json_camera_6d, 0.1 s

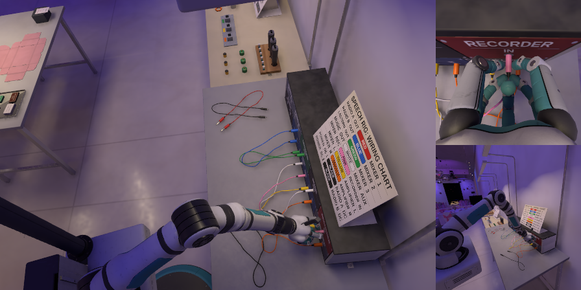R 382 351 1208, 75 31 58, -49 85 17, 22, tips 0 -24 147, 23 -8 147, 2 11 143, 12 -17 93, -10 1 143. Base. Camera 2225, -13 -53 -84
{"arm": {"position": [0.382, 0.351, 1.208], "rotation": [0.445, 0.415, -0.794, -0.492, 0.854, 0.171], "gripper": 0.022, "thumb": [0.000, -0.024, 0.147], "index": [0.023, -0.008, 0.147], "middle": [0.002, 0.011, 0.143], "ring": [0.012, -0.017, 0.093], "little": [-0.010, 0.001, 0.143]}, "base": [0.000, 0.000, 0.000]}

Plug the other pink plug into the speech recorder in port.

{"arm": {"position": [0.382, 0.350, 1.207], "rotation": [0.437, 0.416, -0.797, -0.487, 0.855, 0.179], "gripper": 0.017, "thumb": [0.000, -0.025, 0.147], "index": [0.023, -0.008, 0.147], "middle": [-0.003, -0.003, 0.135], "ring": [0.012, -0.017, 0.093], "little": [0.004, 0.002, 0.135]}, "base": [0.000, 0.000, 0.000]}
